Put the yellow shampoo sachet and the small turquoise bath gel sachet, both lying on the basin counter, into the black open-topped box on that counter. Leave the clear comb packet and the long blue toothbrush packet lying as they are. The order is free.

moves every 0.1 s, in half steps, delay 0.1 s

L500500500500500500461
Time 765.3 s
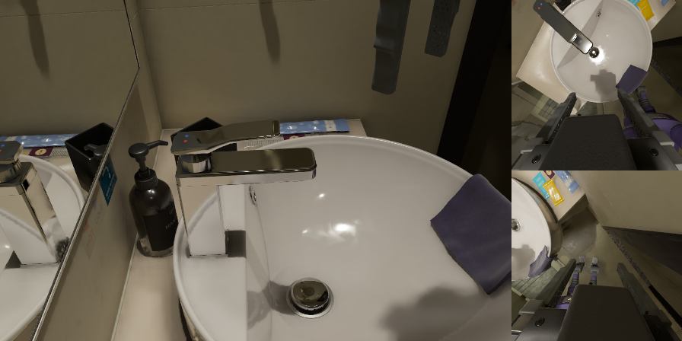C538 R599555435500600500569500573080e685502379 L531544342500600500569500573080e626500308

L501512516501512504500
L501532540502532513500
L502548564500550522500
L503556580498560526500
L503558587495566528500
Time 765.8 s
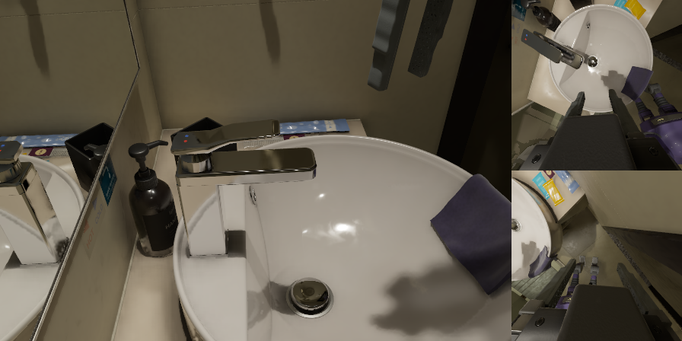C538 R599555435500600500569500573080e685502379 L531552353489599502586509551041e630499308

L503558590493566529500
L504556592491566530500
L502556593490564531500
L502554593488562532500
L500554594485562532500
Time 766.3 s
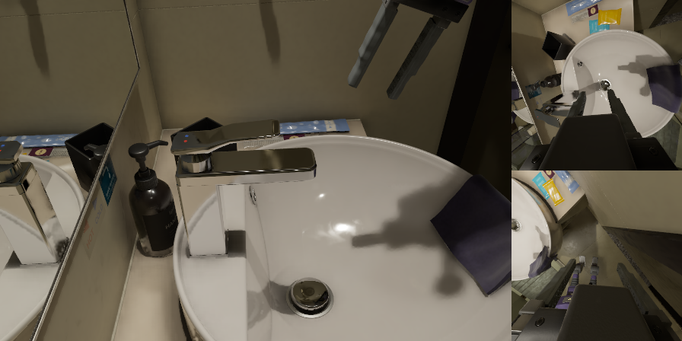C538 R599555435500600500569500573080e685502379 L532568377464593508593537491041e635498308

L500554594483560533500
L499552592482556534500
L499554592479554536500
L498556590476554536500
L499560588473550535500
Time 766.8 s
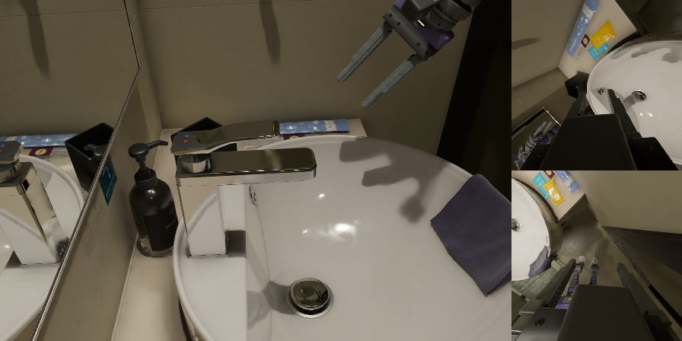C538 R599555435500600500569500573080e685502379 L531581400444581516562554444041e632500315

L501564584470548537500
L505570576465546538500
L509576567459542540500
L512584554454538538500
L516590545450534536500
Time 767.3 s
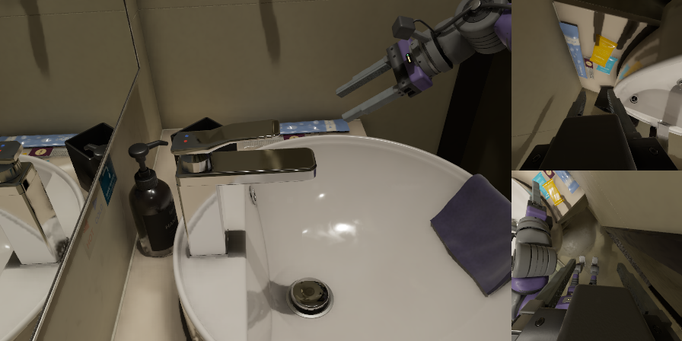C538 R599555435500600500569500573080e685502379 L533602424425562522506539408041e624509333

L517584529454526531500
L517570515459518525500
L513548505471512517500
L508526502484506508500
L503512501
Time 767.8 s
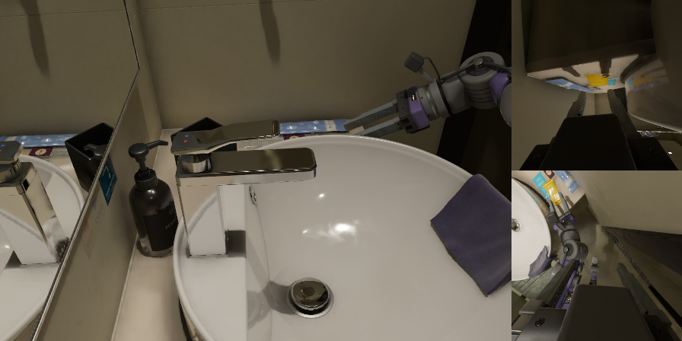C538 R599555435500600500569500573080e685502379 L537620429415550517481502402041e620524350

L500504500497500499500
hold
hold
L499502498
L492518498
L482532498
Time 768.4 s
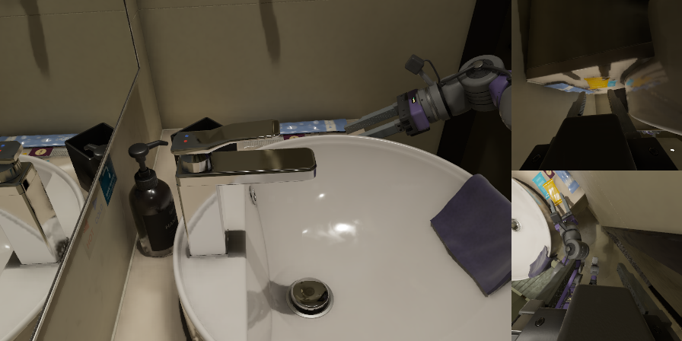C538 R599555435500600500569500573080e685502379 L537621429415550516481500402041e620525351

L484532498
L492524498
L497512499
hold
hold
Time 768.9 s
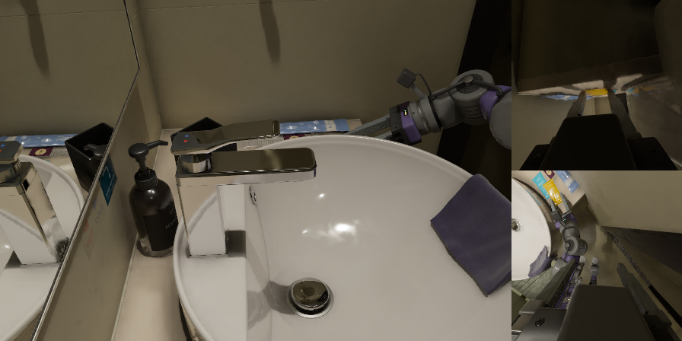C538 R599555435500600500569500573080e685502379 L534627429415549516481500402041e618529354

L499506498501498497490
L499504498501498497490
L499504498499500498490
L500504500499500498490
L498504501501500497490
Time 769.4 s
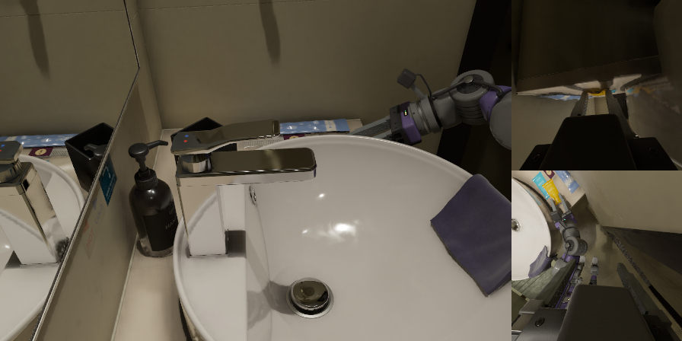C538 R599555435500600500569500573080e685502379 L534627429414549516481500402031e618529354

L498504501501500497490
L498504501499500498490
L498504501499498498490
L498504501500500500494
L498504501500500500495
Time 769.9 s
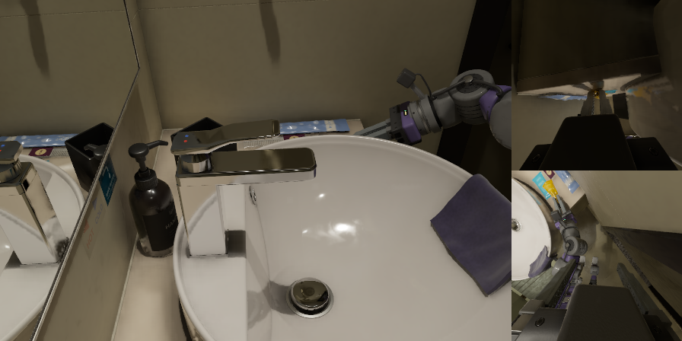C538 R599555435500600500569500573080e685502379 L534627429415550516482500402009e618529354

hold
hold
L497476499504500495500
L494446499512496489500
L485420496531486482500
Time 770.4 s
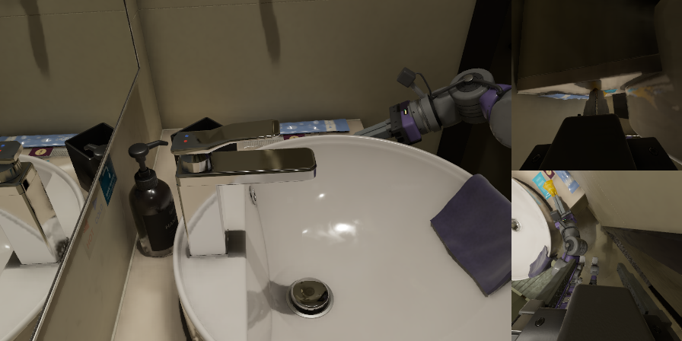C538 R599555435500600500569500573080e685502379 L534625429415550516482501402002e618527353

L476406492551474475500
L462408487564464469500
L448418484568458469500
L437434482568454469500
L432446481565454468500
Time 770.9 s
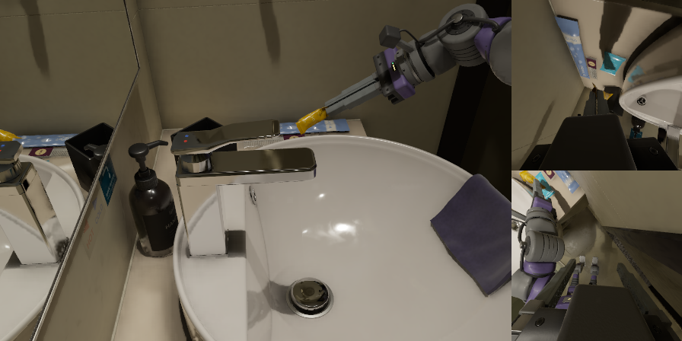C538 R599555435500600500569500573080e685502379 L525602426424561522513547413002e620514338

L426456480561454466500
L425462478559454465500
L425466478557452466500
L425466478555452468500
L426468480553452464500
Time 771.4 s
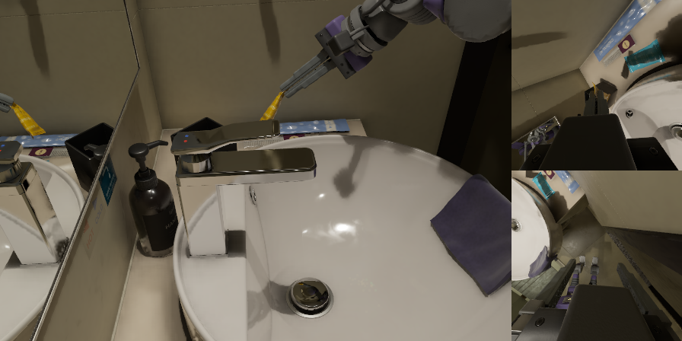C538 R599555435500600500569500573080e685502379 L506590420434570527562571466002e615513332

L426470480552450463500
L428474479550448464500
L431480476549448462500
L434488477546446462500
L436496476544448461500
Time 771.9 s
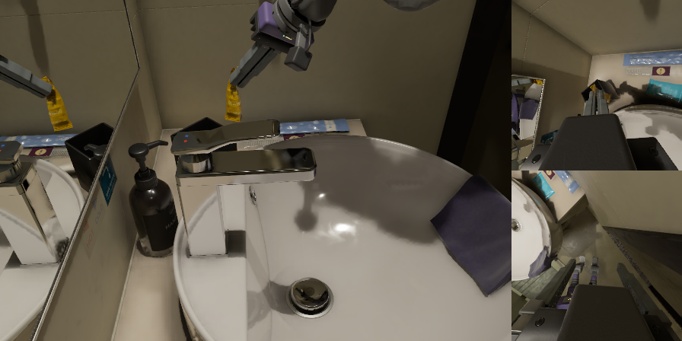C538 R599555435500600500569500573080e685502379 L486582415445577534583545533002e603521332

L448506480535456467500
L463510484525466476500
L482506491513482487500
L495502496505494497500
hold
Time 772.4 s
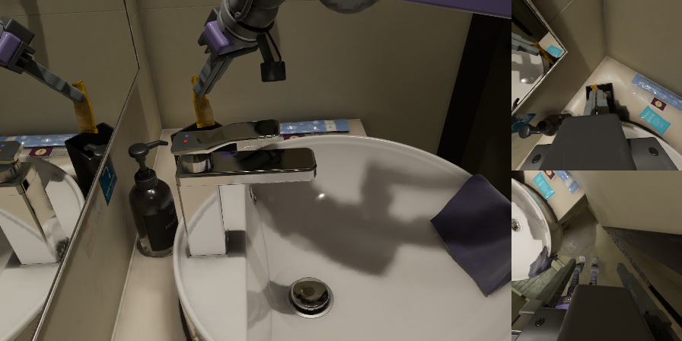C538 R599555435500600500569500573080e685502379 L474583410454580538572509569002e592532332

hold
hold
hold
hold
hold
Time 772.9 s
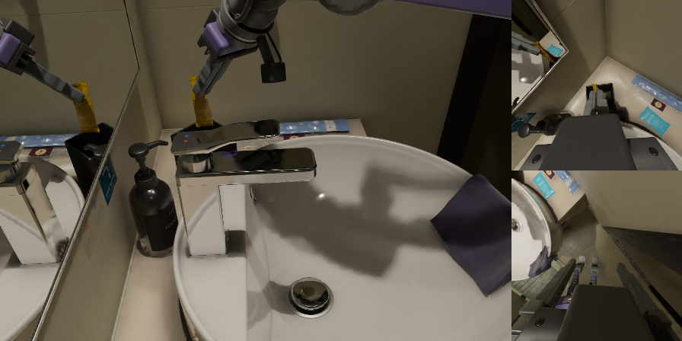C538 R599555435500600500569500573080e685502379 L474583410453580538571509569002e592532332

hold
hold
hold
hold
hold
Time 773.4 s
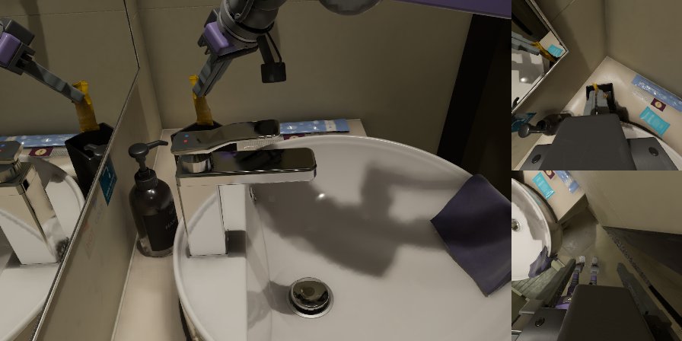C538 R599555435500600500569500573080e685502379 L474583410453580538571509569002e592532332

hold
hold
hold
hold
hold
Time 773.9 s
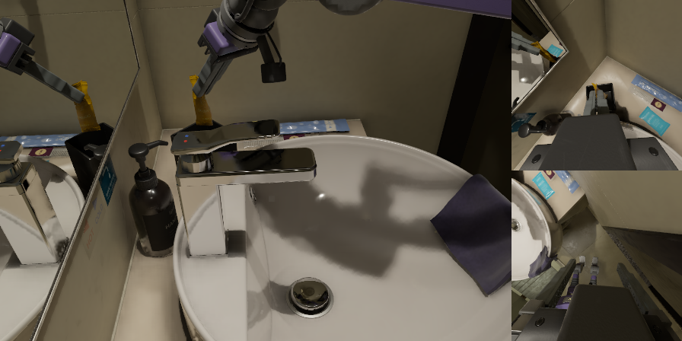C538 R599555435500600500569500573080e685502379 L474583410453580538571509569002e592532332

hold
hold
hold
hold
hold
hold
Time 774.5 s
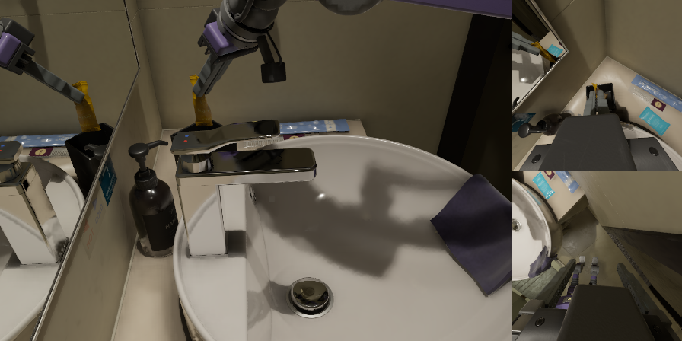C538 R599555435500600500569500573080e685502379 L474583410453580538571509569002e592532332

hold
hold
hold
hold
hold
hold
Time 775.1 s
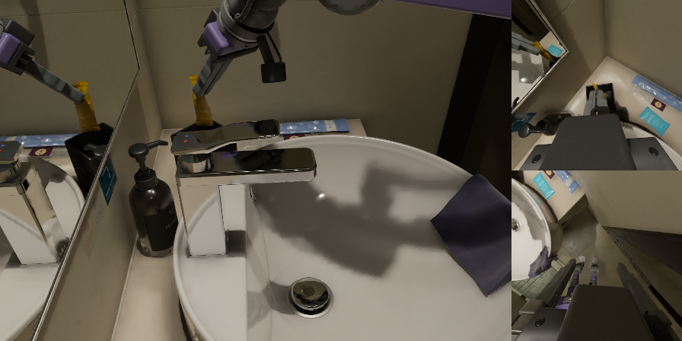C538 R599555435500600500569500573080e685502379 L474583410453580538571509569002e592532332

hold
hold
hold
hold
hold
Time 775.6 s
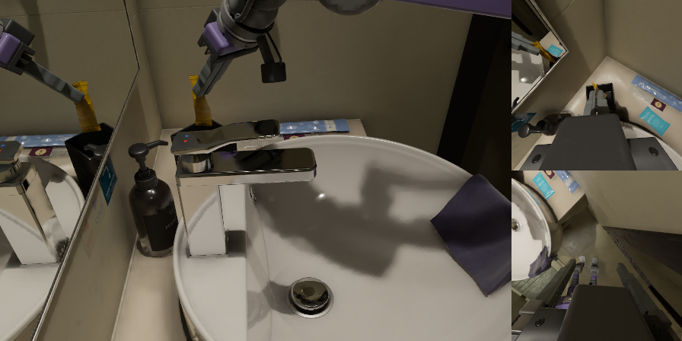C538 R599555435500600500569500573080e685502379 L474583410453580538571509569002e592532332

hold
hold
hold
hold
hold
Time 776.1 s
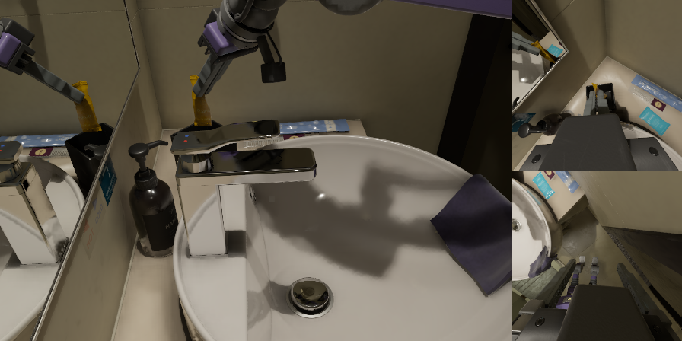C538 R599555435500600500569500573080e685502379 L474583410453580538571509569002e592532332

hold
hold
hold
hold
hold
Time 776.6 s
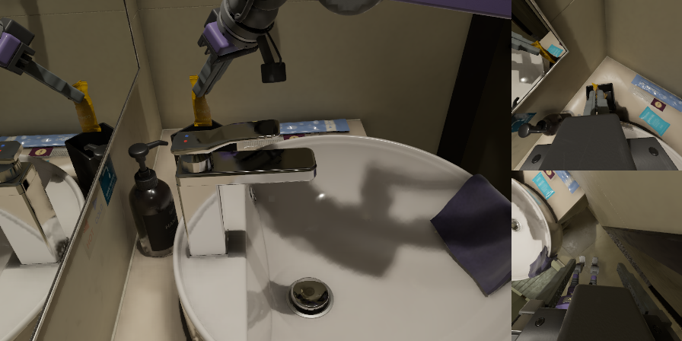C538 R599555435500600500569500573080e685502379 L474583410453580538571509569002e592532332

hold
hold
hold
L498504501
L491524504
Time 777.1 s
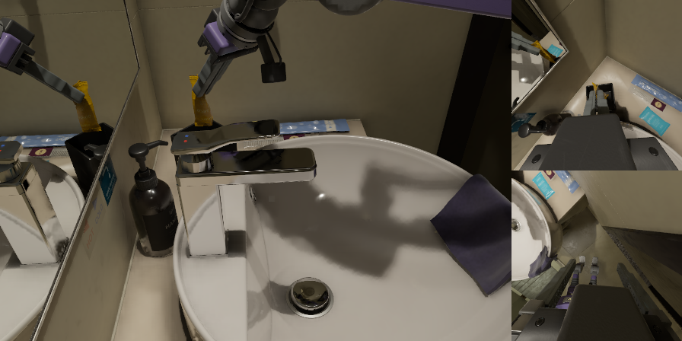C538 R599555435500600500569500573080e685502379 L474583410453580538571509569002e592532332

L486550507
L489576505
L497588502
L500582500
L500568500
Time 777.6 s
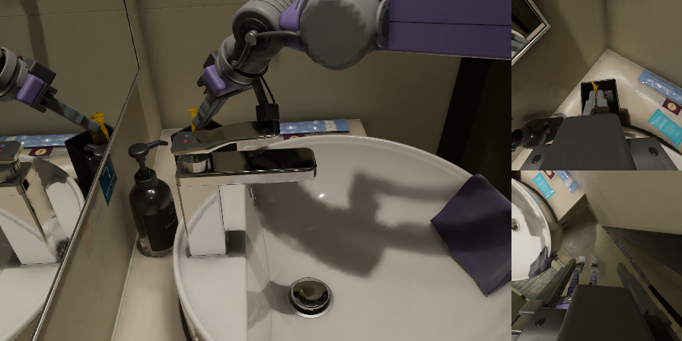C538 R599555435500600500569500573080e685502379 L472601411453580538571509569002e590536334

L500540500
hold
hold
hold
L500500500500500500532
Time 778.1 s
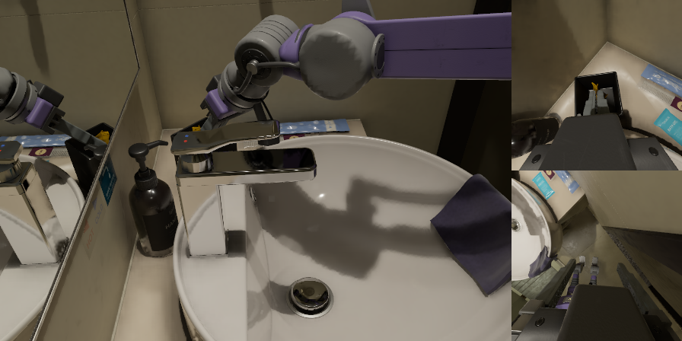C538 R599555435500600500569500573080e685502379 L472608411453580538571509569002e589538334

hold
hold
hold
hold
hold
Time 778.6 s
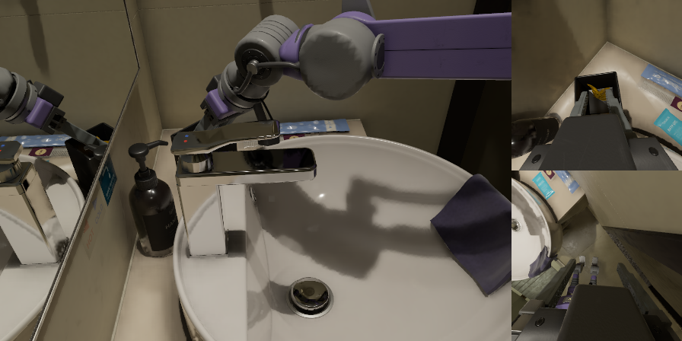C538 R599555435500600500569500573080e685502379 L472608411453580538571509569034e589538334

hold
hold
hold
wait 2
L500468500500502500500
L506438501495506503500
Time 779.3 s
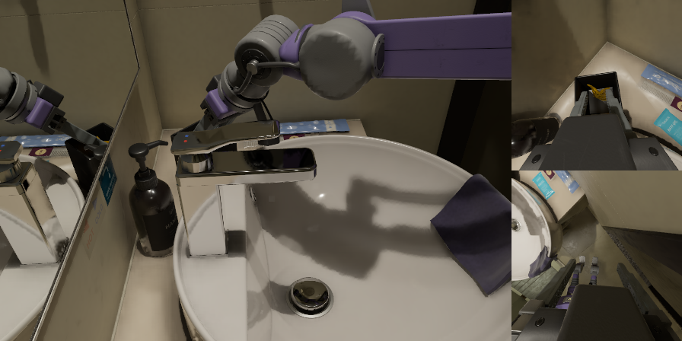C538 R599555435500600500569500573080e685502379 L472608411453580538571509569034e589538334

L523434506480520516500
L543448514462538530500
L554470519452546537500
L557490520450546536500
L557506520449544535500
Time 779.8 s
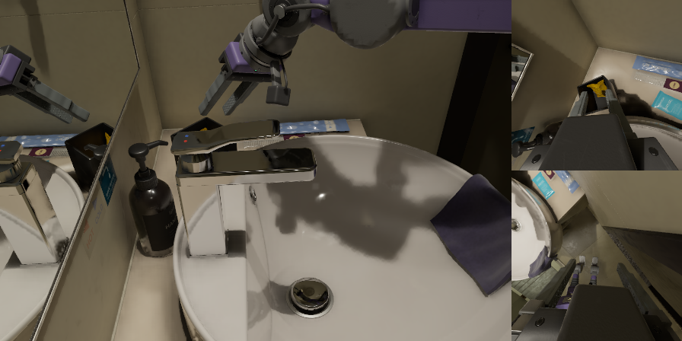C538 R599555435500600500569500573080e685502379 L480594413447579531581538544034e597528335

L557514520447544533500
L561520522445544530500
L561524522444542528500
L561528522441542527500
L562528521440542526500
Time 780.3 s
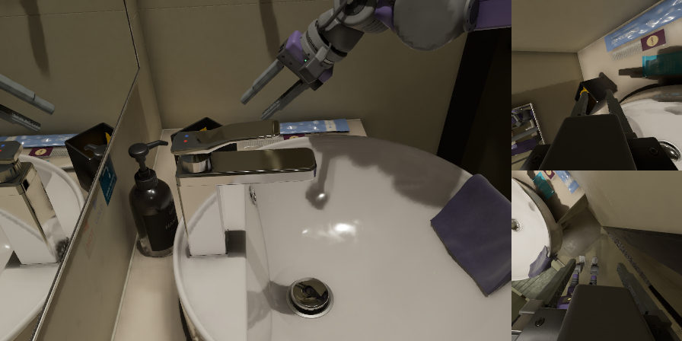C538 R599555435500600500569500573080e685502379 L496598419434573518571569482034e607522338

L562530521439540524500
L562534521438538522500
L559540520436536519500
L558544519436534519500
L553548515435534517500
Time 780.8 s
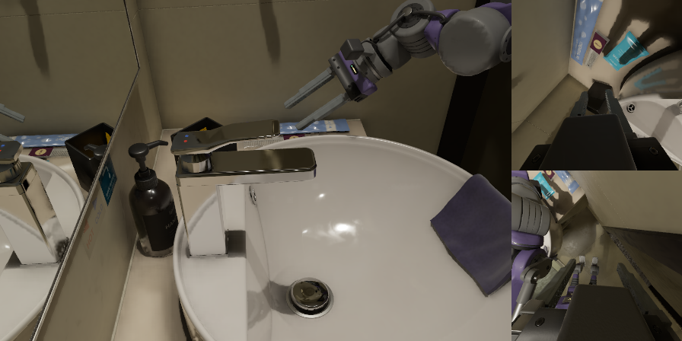C538 R599555435500600500569500573080e685502379 L512607425422563505537552423034e613523345

L548552511436532516500
L539550508444526514500
L528544503455518508500
L517530500472510505500
L508516502487506502500
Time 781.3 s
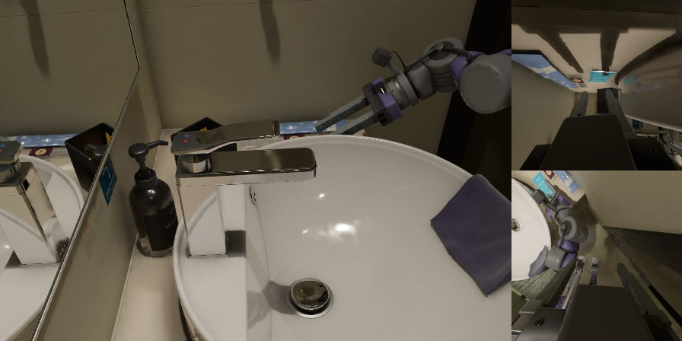C538 R599555435500600500569500573080e685502379 L524620427414551496509506401034e616532355

L502506499496502501500
hold
L500500500500500500500
hold
L500502500500500500532
L493510497500496500500
